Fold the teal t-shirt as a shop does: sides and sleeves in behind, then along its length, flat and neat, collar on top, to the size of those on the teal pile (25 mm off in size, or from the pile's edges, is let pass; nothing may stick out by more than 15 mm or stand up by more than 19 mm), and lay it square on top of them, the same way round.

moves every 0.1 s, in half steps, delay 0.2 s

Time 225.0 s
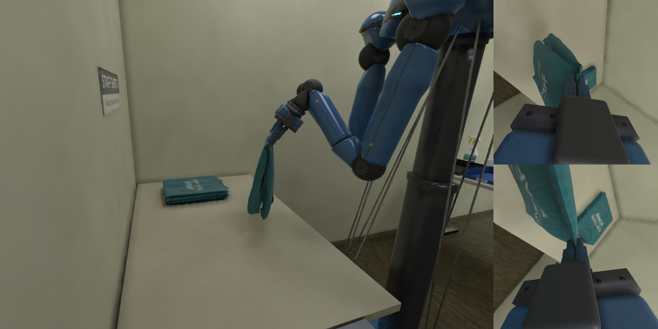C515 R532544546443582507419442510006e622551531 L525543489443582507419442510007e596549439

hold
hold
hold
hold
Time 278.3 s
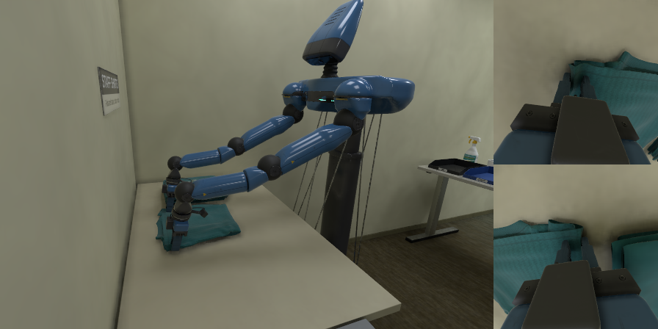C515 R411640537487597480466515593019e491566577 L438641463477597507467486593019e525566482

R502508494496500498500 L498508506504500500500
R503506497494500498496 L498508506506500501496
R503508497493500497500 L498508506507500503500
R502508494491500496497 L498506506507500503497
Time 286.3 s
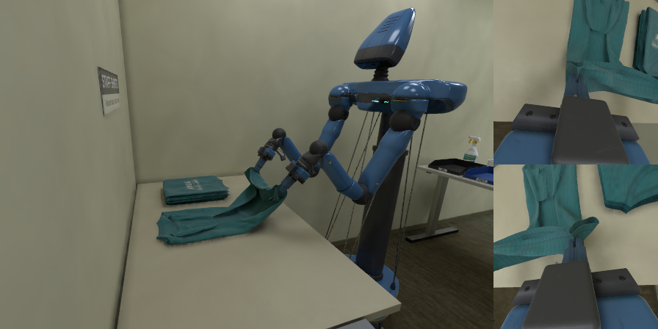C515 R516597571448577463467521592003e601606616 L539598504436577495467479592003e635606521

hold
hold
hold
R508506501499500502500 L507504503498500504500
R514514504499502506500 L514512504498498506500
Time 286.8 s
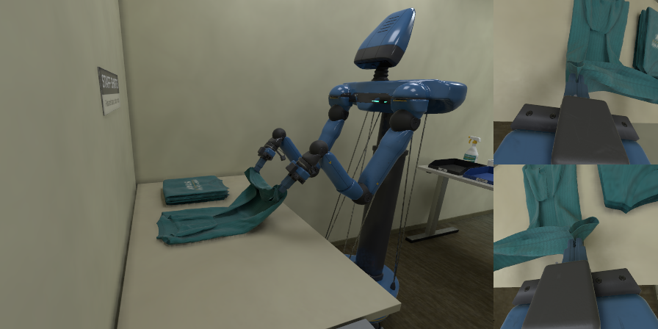C515 R516597571448577463467521592003e601606616 L539598504436577495467479592003e635606521

R515518505499502508500 L518518503497498507500
R517520507499502508500 L520518504495498507500
R519522506498502510500 L519522506494498508500
R519526506498502510500 L521526507496498509500
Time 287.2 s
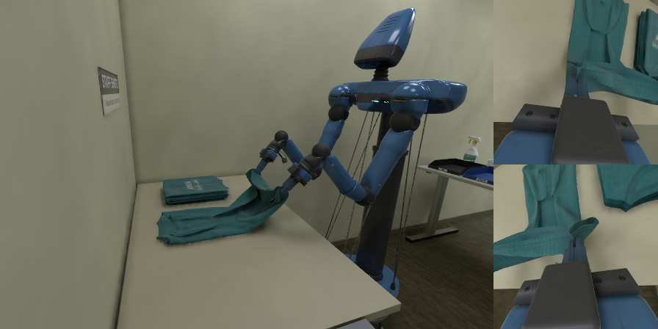C515 R518600571445575463467521592003e606608618 L542600504434574493467479592003e640608523

R523528508497502512500 L525526509496498509500
R526528509497502512500 L525526507493498510500
R528530510499502513500 L528528506493498512500
R526532511499502513500 L529530508494498513500
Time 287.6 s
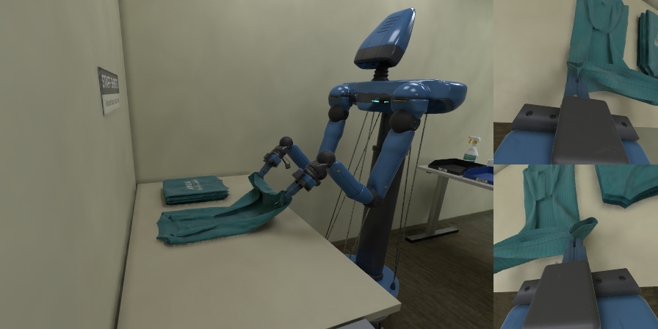C515 R523606573438569463467520592003e617612622 L547606506429570489467480592003e651612526

R526532511496502514500 L528532510493498512500
R526532509496502514500 L526532509493496512500
R527534507498504514500 L526534509494496513500
R527534507498504514500 L526534509494498513500
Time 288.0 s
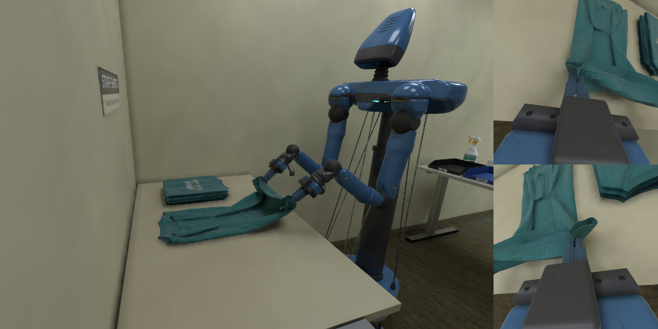C515 R529613575431562463466518592003e631615629 L553612508423562485467482593003e666615530

R529532508498502514500 L528534512493498512500
R528532510496502514500 L528534512493498512500
R526532511496502514500 L526534511492498514500
R524532510498502514500 L524534510492498514500
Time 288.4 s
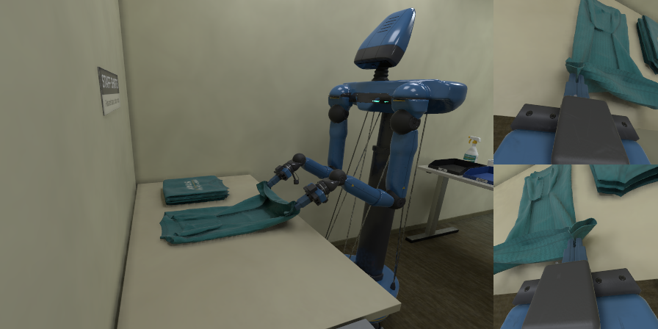C515 R535620577424554464467516593003e645615636 L558620510418554480467484593003e681615532

R524532510498502514500 L526532511493498512500
R525530509496502514500 L526528509495498511500
R523528508499502513500 L523528508493498510500
R523526508499502513500 L520526509492498509500
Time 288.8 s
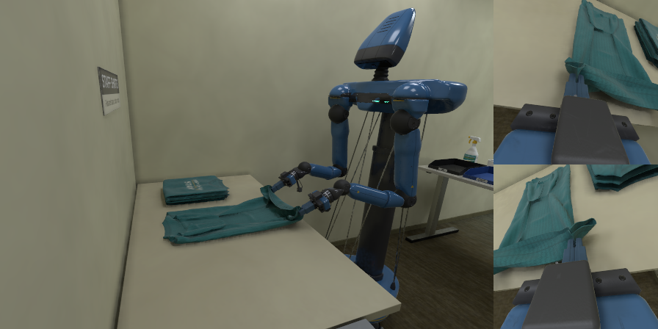C515 R540628579418545464467514593003e655613643 L564628512414544476467486593003e694613532

R521522507499502513500 L520522509493498510500
R517520505500502511500 L519520506494500508500
R515518505500500509500 L517518505494500508500
R514516504500500509500 L514518504495498507500
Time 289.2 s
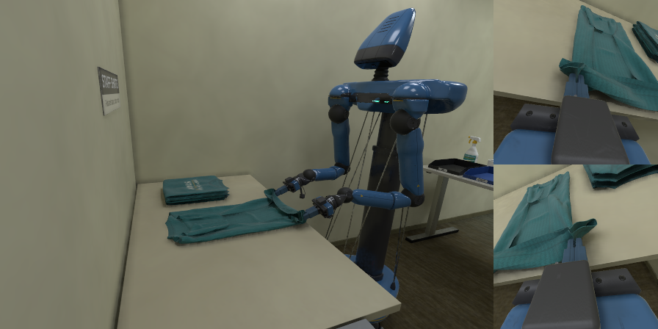C515 R545633581414536464467512593003e660611649 L569633514411536472466488593003e701611531

R510510502 L508510501
hold
hold
hold
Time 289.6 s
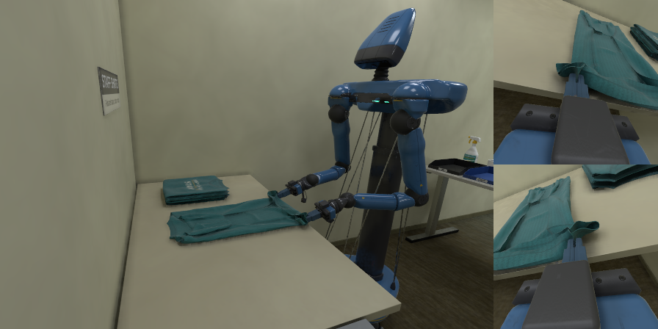C515 R548636582412530465466510594003e662610652 L572636515409530471466489594003e704610530

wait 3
R499502502500500500514 L500502500499500497515
R500502504500500500509 L502502496501500498509
R499500508500500500523 L505502493500500500523
R500498509 L508500492
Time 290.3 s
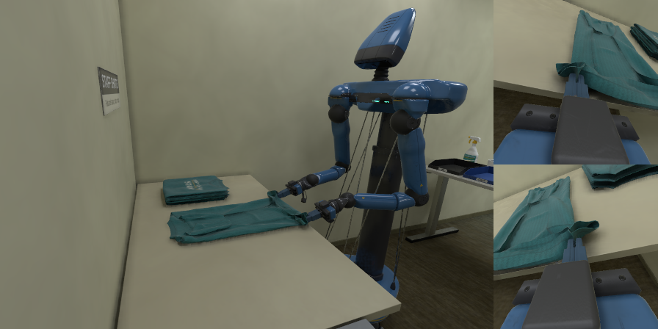C515 R548637582412530465466511594003e662610652 L572636515409530471466490594003e705610530

R502496510501500498525 L508498492501500498525
R506496511 L511496494
R510494511502500496512 L516494498502500496523
R518490510502500494500 L521492502502500494500
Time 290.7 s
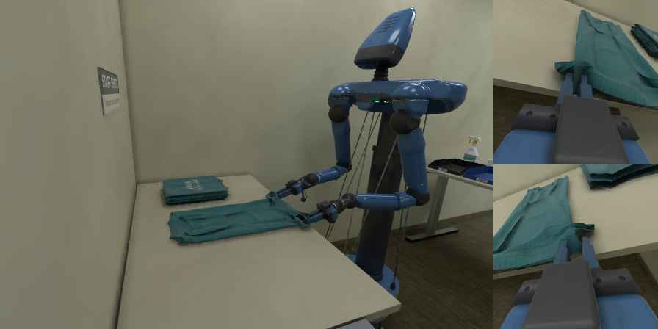C515 R549636584412531465466511594033e664609652 L573636514409531471466489594022e706610531

R522486510503498493500 L524486506501500492500
R522476510504498491500 L521474507503502488500
R516462509503500488500 L515462505506502487500
R507446503505500485500 L506446502506502487500
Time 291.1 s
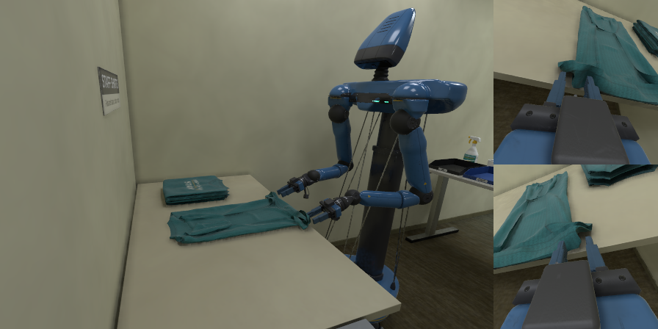C515 R553634587414536465466510594038e667608654 L578634514411536472466490594038e710608531

R498436499507498483503 L496436500505502485503
R487444494506498487500 L486444498503500484500
R479458489507498490497 L478456495501500487500
R473462486508498491500 L472462494501502487500
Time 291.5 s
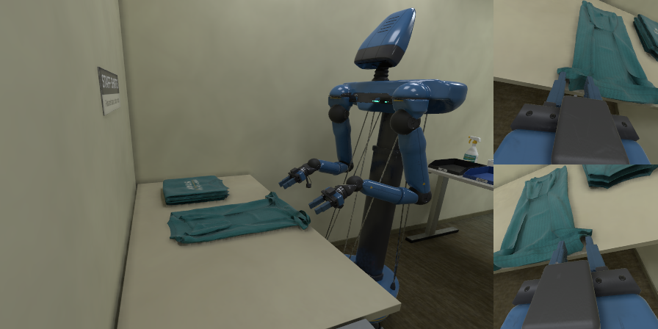C515 R554621587419547466466510594038e667608653 L579622515415547475466490594038e708609532

R474464484509500489500 L468462493501502487495
R470466483507500488500 L464464493501500487500
R466466479507498488500 L462468492500500485494
R464470478510500487500 L460472491501500483504
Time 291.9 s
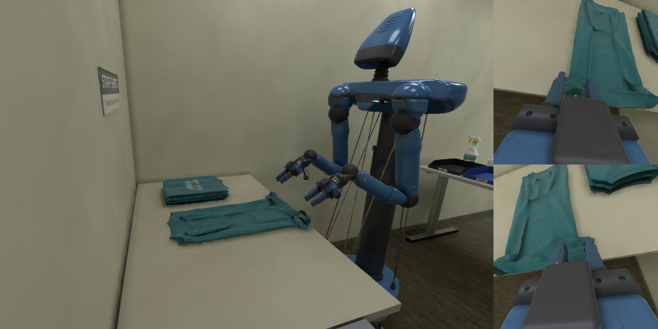C515 R548613584423555468466507594035e656613645 L573613513420555476466493594041e695613532

R462474477508500486500 L456474490503500484500
R458478475508500486500 L454476491503502484500
R455480474508500486500 L452478490503502484500
R453480473508500486500 L450480489502500486500
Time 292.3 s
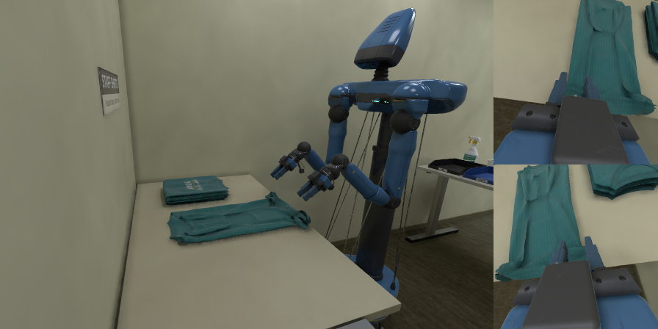C515 R540607579429565471466505594035e638615633 L563607512427564477466495594035e674615531

R454482476507500488503 L448482488502500486500
R455486474507500488500 L448484488504500486500
R455488474507500488500 L450488489504500486500
R457490473506498487496 L451490487502500486500
